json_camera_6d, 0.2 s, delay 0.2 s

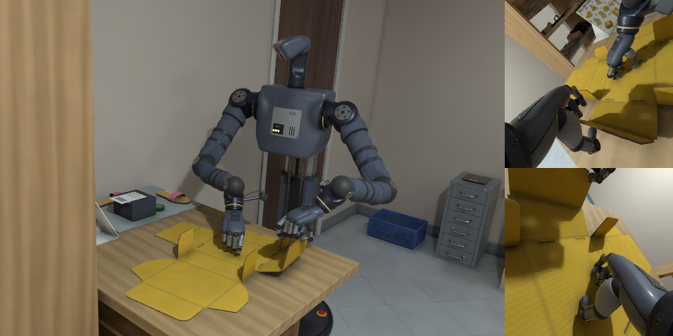R -51 280 1456, -7 96 26, 10 27 -96, 30, tips 16 16 107, 16 78 108, 6 43 75, -10 40 66, -22 39 60. L 121 223 1321, -20 95 23, 96 15 23, 30, tips 16 -16 107, 16 -78 108, 6 -43 74, -10 -40 66, -22 -39 59. Base. Camera 661, 7 -96 -27
{"right": {"position": [-0.051, 0.280, 1.456], "rotation": [0.993, 0.043, 0.112, 0.096, 0.269, -0.958], "gripper": 0.030, "thumb": [0.016, 0.016, 0.107], "index": [0.016, 0.078, 0.108], "middle": [0.006, 0.043, 0.075], "ring": [-0.010, 0.040, 0.066], "little": [-0.022, 0.039, 0.060]}, "left": {"position": [0.121, 0.223, 1.321], "rotation": [-0.181, -0.271, 0.945, 0.962, 0.151, 0.227], "gripper": 0.030, "thumb": [0.016, -0.016, 0.107], "index": [0.016, -0.078, 0.108], "middle": [0.006, -0.043, 0.074], "ring": [-0.010, -0.040, 0.066], "little": [-0.022, -0.039, 0.059]}, "base": [0.000, 0.000, 0.000]}

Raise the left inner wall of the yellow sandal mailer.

{"right": {"position": [-0.054, 0.295, 1.461], "rotation": [0.993, 0.043, 0.109, 0.093, 0.275, -0.957], "gripper": 0.030, "thumb": [0.017, 0.015, 0.107], "index": [0.016, 0.078, 0.109], "middle": [0.006, 0.043, 0.075], "ring": [-0.010, 0.040, 0.066], "little": [-0.021, 0.039, 0.059]}, "left": {"position": [0.071, 0.187, 1.339], "rotation": [-0.179, -0.277, 0.944, 0.962, 0.150, 0.226], "gripper": 0.030, "thumb": [0.016, -0.016, 0.107], "index": [0.016, -0.078, 0.108], "middle": [0.006, -0.043, 0.075], "ring": [-0.010, -0.040, 0.066], "little": [-0.021, -0.039, 0.060]}, "base": [0.000, 0.000, 0.000]}
